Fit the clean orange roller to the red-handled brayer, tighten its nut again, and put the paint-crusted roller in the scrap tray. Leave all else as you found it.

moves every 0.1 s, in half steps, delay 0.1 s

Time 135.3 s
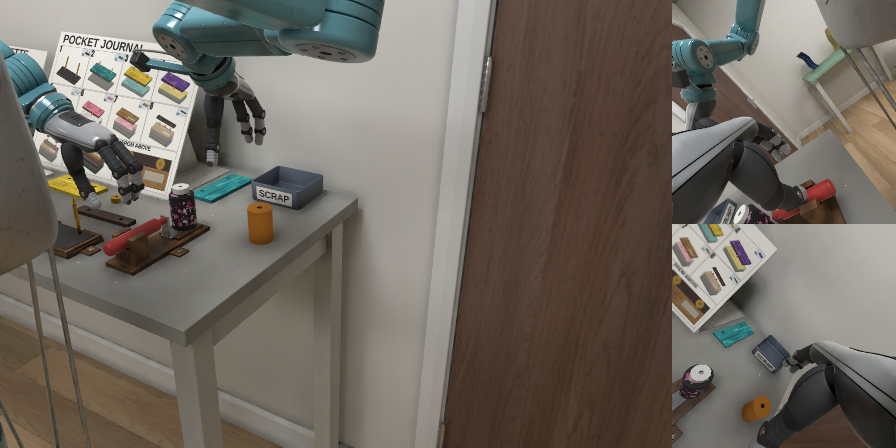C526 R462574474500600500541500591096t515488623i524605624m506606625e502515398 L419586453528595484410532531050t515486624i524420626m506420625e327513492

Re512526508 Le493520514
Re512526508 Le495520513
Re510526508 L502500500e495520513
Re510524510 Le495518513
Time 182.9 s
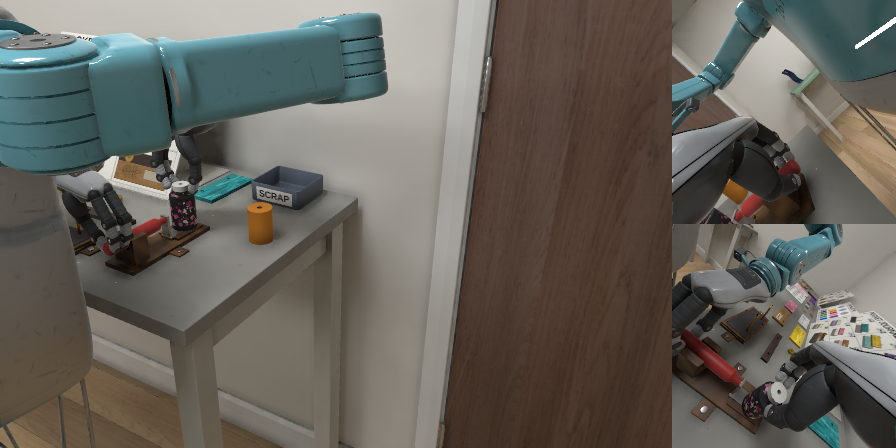C526 R437593482501600500423500564035t515522624i524572625m506571625e504526417 L418604449534592481420539546017t515469624i523437625m506436625e325541503

R498498498498572502500e508514492
R500500500500580502500
R500500502500588500500
R498498502502596500500
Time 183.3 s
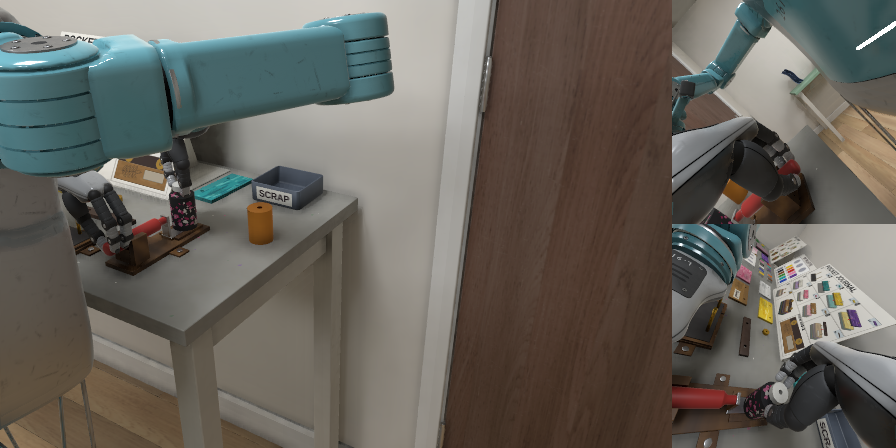C526 R437593482500600499477501597035t515522624i524572625m506571625e504530417 L418604449534592481420539546017t515469624i523437625m506436625e325541503

R498498502502604500500
R500500502500610500500
R500500502500612500500e426520564
R500500500500612498500t500504500i500496500m500495500
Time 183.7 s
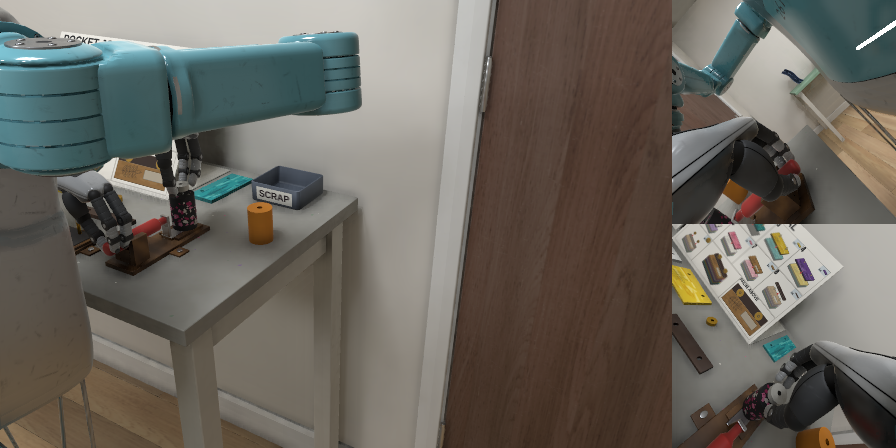C526 R437593482499600500543500590035t515522624i524572625m506571625e493535428 L418604449534592481420539546017t515469624i523437625m506436625e325541503

R498500498500610498500e413502559
R498502498498600498500t500504500i500496500m500495500e419478551
R500500500498580498500t500504500i500496500m500495500e433462538
R500500500498552498500i500496500m500497500e456472522
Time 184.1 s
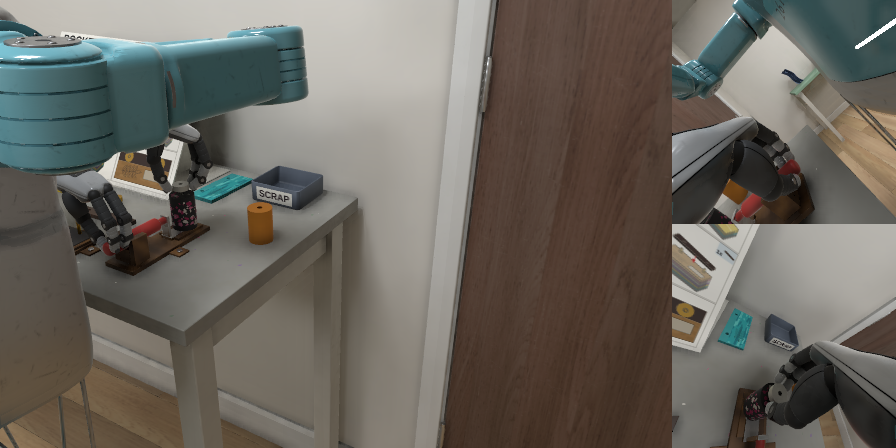C526 R437592482499600501593501537024t515527624i524566625m506565626e478532438 L418604449534592481420539546017t515469624i523437625m506436625e325541503

R500498500500524498500t500503500m500499500
R500500498t500504499m500497498
Rt502515496i499494498m500491496
Rt503525491i498489496m499486494
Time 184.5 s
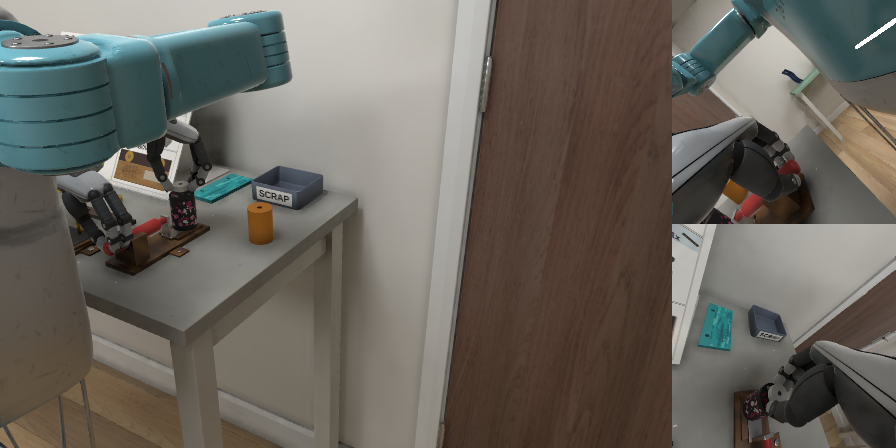C526 R437593482500600500595500531019t515529624i524564625m506564625e475531440 L418604449534592481420539546017t515469624i523437625m506436625e325541503

R500500500500496500500
R500500500500476500500t502523492i499489497m499486495e513478495
R500500500500452500500t502522493
R502500500500422500500t501521493i499490497m500487495
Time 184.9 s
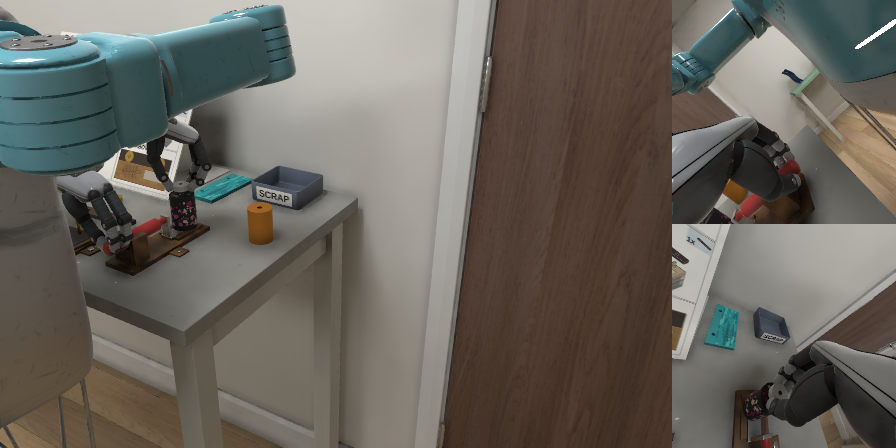C526 R437593482500600500585500553018t517530624i524563625m505563625e478528438 L418604449534592481420539546017t515469624i523437625m506436625e325541503

R500500500500400500500t500519494i498492498m501490496e569470460
R500500500500388500500t499515495i499494498m501492497
R500500500500384500500t498512496i499496498m500493497e578476439
R500500500500384500500t498510497i499496499m500494498
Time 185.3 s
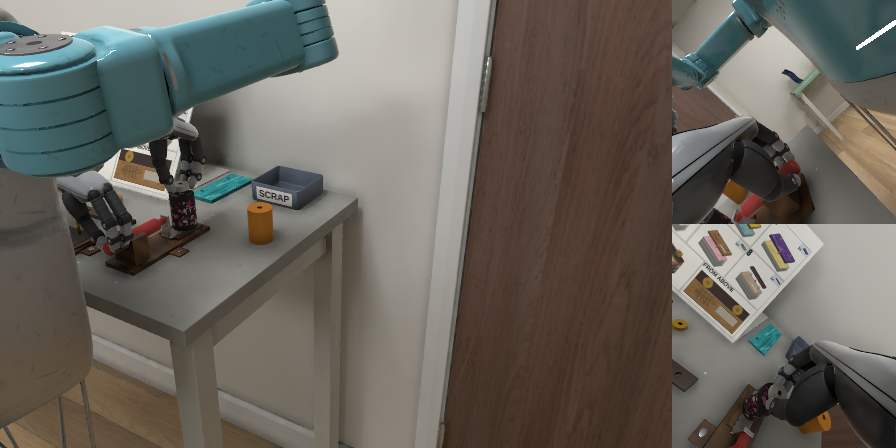C526 R437593482500600500531500595019t517529624i524563625m506563625e493522428 L418604449534592481420539546017t515469624i523437625m506436625e325541503

R500500500500388502500t498509498i499497499
R502500500498400502500t498513497i499495499m500492497e541478454
R502500500498414502500t499514496i499494498
R500502500500422500500
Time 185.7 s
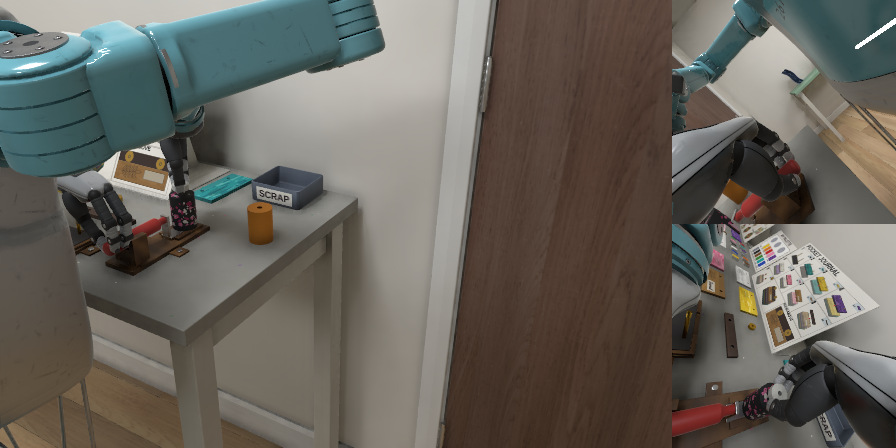C526 R437592482500600500454501589019t516529624i523563625m507564625e501518419 L418604449534592481420539546017t515469624i523437625m506436625e325541503

R500502500500430502500t499513497i500495499
R500500502500438502500e502506500
R500500502500442500500e514554497
R500502502500438500500t499512496i499496499m500493497e514588499
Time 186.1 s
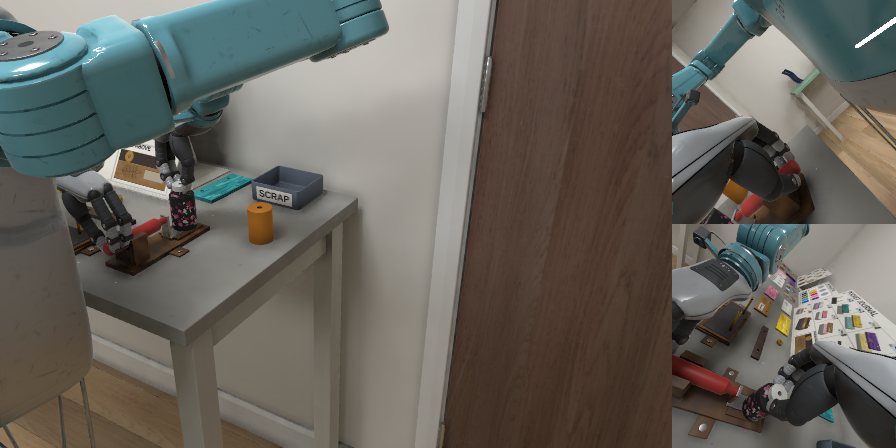C526 R437592482500600500420500560019t515529624i524563625m507564625e502519418 L418604449534592481420539546017t515469624i523437625m506436625e325541503

R502502502500424500500t499510497i499497499m500494498e500604508
R500500500500410500500t499508497i499498499m499495498
R500502500500398500500t499508498m499494498
R500502500502390500500t499509497
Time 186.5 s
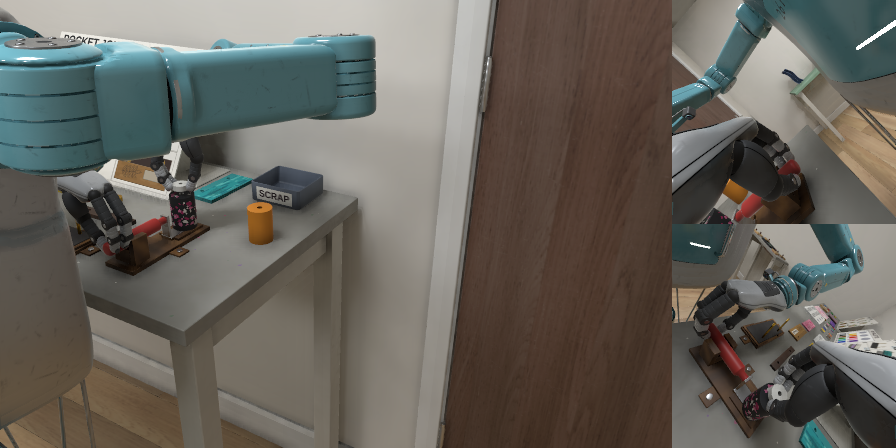C526 R437592482500600500400500509020t515529624i523563625m506564625e498536423 L418604449534592481420539546017t515469624i523437625m506436625e325541503

R500500500502386500500t500514496i500495499m500492497
R500500500500384498500t500517495i499494498m500490496e399498570
R498502500499384496500i499493498e390482568
R498500500501384496500i499494498
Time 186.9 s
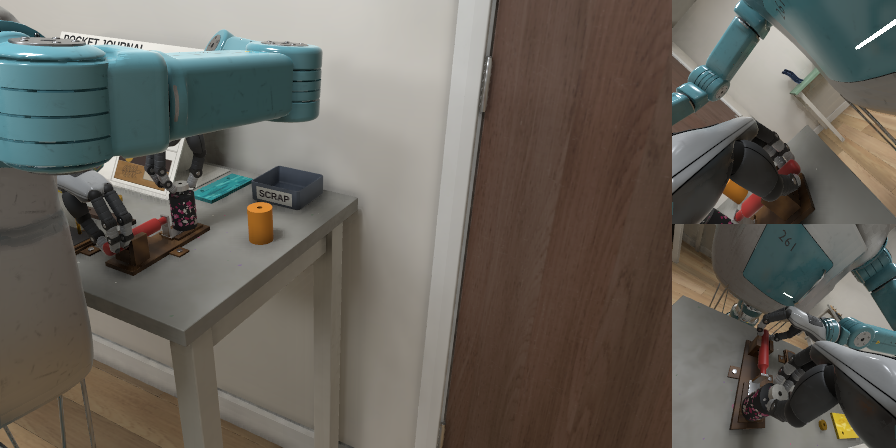C526 R437592482499600501425499433019t515529624i523562624m506564625e480537437 L418604449534592481420539546017t515469624i523437625m506436625e325541503

R500498500500406498500
R500494500500438498500
R502492500501468496500 Lt500488496i500509497
R502488500t501515496i499496499
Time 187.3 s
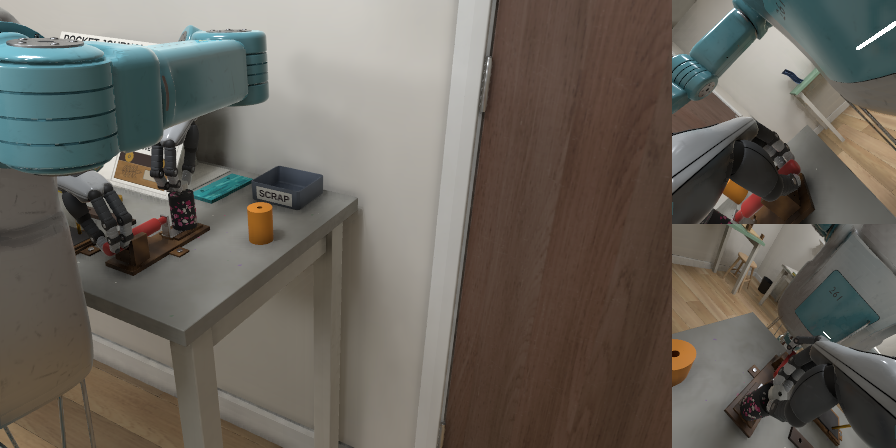C526 R437591482498600500465500406019t515529624i524562624m506564625e468536442 L418604449534592481420539546017t515469624i523437625m506436625e325541503

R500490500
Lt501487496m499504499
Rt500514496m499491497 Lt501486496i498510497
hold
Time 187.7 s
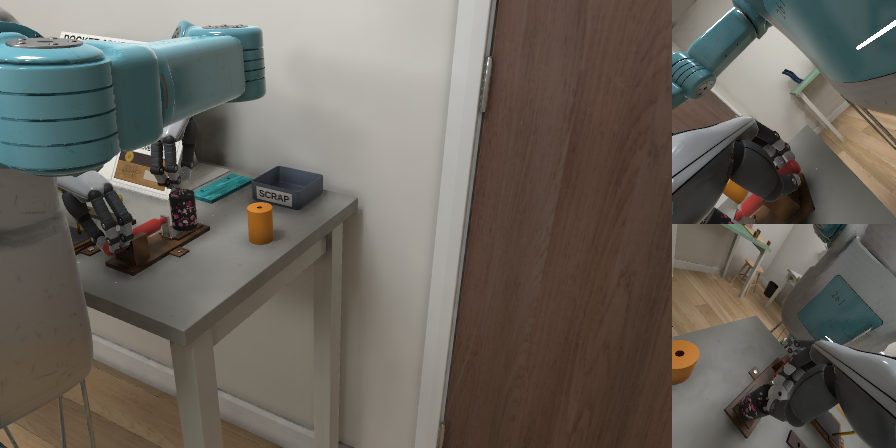C526 R437590482500600500466500406018t515529624i523562625m506564625e468535443 L418604449534592481420539546017t515469624i524437625m506436625e325541503

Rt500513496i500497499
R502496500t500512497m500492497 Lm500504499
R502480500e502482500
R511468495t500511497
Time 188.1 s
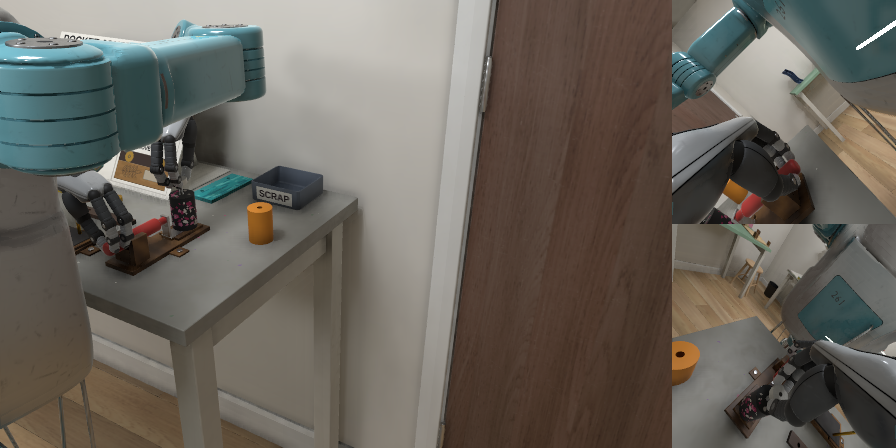C526 R437588482500600501466501406019t515529624i524562624m506564626e468534443 L418604449534592481420539546017t515469624i524437625m506436626e325541503

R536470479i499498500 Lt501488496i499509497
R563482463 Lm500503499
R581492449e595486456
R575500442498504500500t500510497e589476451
